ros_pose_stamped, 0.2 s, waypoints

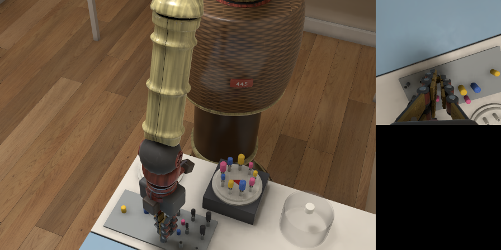R 564 -207 54, 1 0 -100, -64 -77 -1, 6. Camera 1174 -181 1058, -69 3 -73, 3 100 1
pose: {position: {x: 0.5643, y: -0.2073, z: 0.0540}, orientation: {x: -0.940, y: 0.342, z: -0.002, w: 0.003}}
gripper: {position: 0.0060}

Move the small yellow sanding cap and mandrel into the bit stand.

pose: {position: {x: 0.5644, y: -0.2083, z: 0.0684}, orientation: {x: -0.940, y: 0.342, z: -0.002, w: 0.003}}
gripper: {position: 0.0002}
